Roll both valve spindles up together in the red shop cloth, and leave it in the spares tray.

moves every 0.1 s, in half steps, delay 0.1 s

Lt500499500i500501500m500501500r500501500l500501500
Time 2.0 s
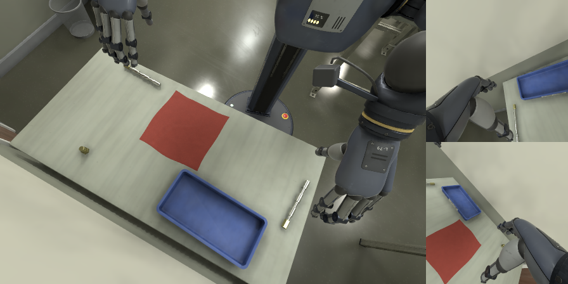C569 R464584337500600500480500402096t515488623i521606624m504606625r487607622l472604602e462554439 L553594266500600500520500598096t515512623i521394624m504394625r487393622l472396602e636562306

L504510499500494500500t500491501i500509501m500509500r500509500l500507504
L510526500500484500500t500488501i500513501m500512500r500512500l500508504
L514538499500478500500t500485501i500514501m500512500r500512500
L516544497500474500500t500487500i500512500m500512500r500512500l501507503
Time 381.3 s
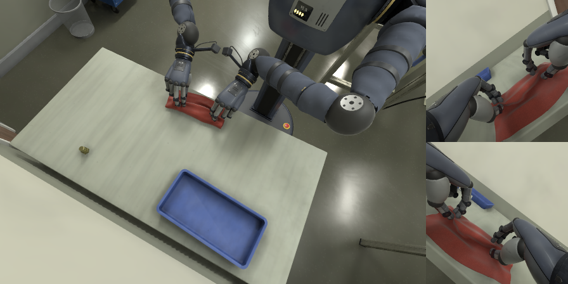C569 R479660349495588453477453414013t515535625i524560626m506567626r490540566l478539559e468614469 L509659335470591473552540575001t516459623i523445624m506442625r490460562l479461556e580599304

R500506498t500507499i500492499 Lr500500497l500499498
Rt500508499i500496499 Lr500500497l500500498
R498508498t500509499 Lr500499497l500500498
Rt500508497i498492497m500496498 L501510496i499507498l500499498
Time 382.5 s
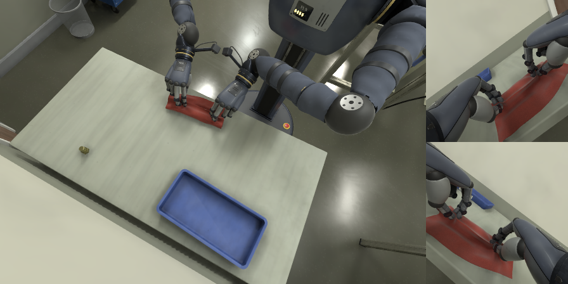C569 R480660348496588453478453415000t513548622i524556627m507563624r490540560l479540554e468614469 L509659335469591472552541575000t516458622i524445625m506442625r490457556l478458551e580599304

Rr500501498l500501498
Rm499493498r500501498l500501498
hold
Rr499501499l500501499
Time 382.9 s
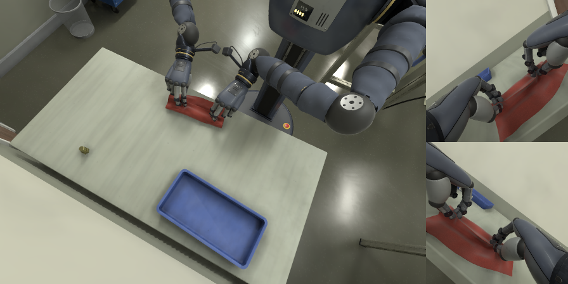C569 R480660348496588453478453415000t513548622i524556627m506562624r490541557l478541552e468614469 L509659335469591472552541575000t517458622i524444625m507442625r490457556l478458551e580599304

hold
Rr500501499
Rr500502499
Lt500490496m499508497
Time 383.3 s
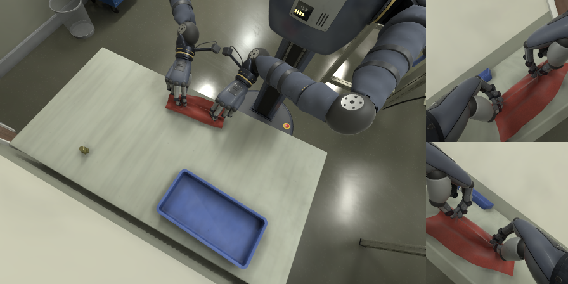C569 R480660348495588453478453414000t513548622i524555627m506562624r490542556l478542551e468614469 L509659335469591472552541575000t516456622i523444625m506443624r490457556l478458551e580599304

Lt501489496
hold
hold
Lt501489495
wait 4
R497500497 L500508498
R497496497 L500502498
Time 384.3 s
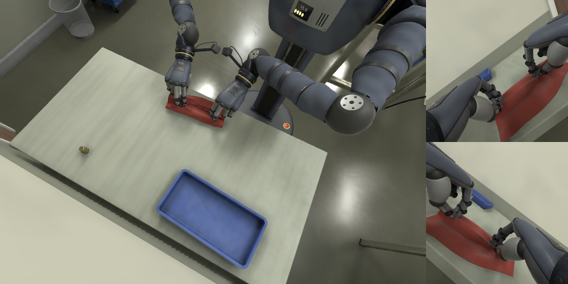C569 R479660348496588453477453414000t513548622i524555627m506561624r490543556l478542551e468614468 L509659335470591472552540575000t516456622i524444625m506443624r490457556l478458551e580599304

R497492495 L500500498m500508497
R497490495i497487495 L501496496
R497490495502500500500 L501494496i498510497
R497492497504500499500 L499494496502500500500t500491496i498509497m499505497
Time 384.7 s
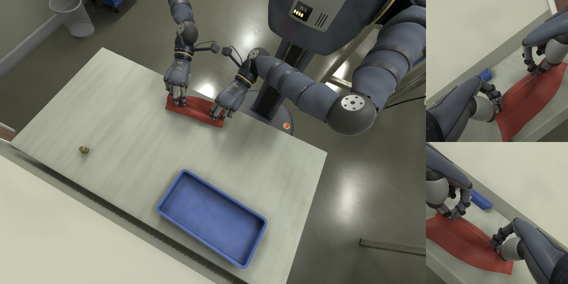C569 R479658347496589454477454414000t513548622i525555626m506561624r490543556l478542551e467613467 L509658334470591472553540575000t517457622i523444625m506445624r490457556l478458551e580598304

R497492495503500497500 L497494497504500499500t500496499i499506498m500502499
R497494495505500497500 L497492497504500499500t499498500i499504499
R497496495507500496500 L499494494505500497500m500501500
R497496495507500496500 L499496494505500497500i499505498
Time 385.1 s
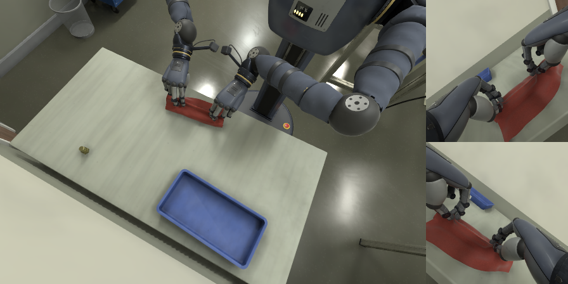C569 R478657346498591458476458412000t513548622i525555626m506561624r490543556l478542551e465611465 L508657333472593476553536577000t516457623i523444626m506446624r490457556l478458551e581597303

R497498495507500496500 L499496494503500497500t500496499m500502500
R497498497505500497500 L499498496503500497500
R500500498503500497500
hold
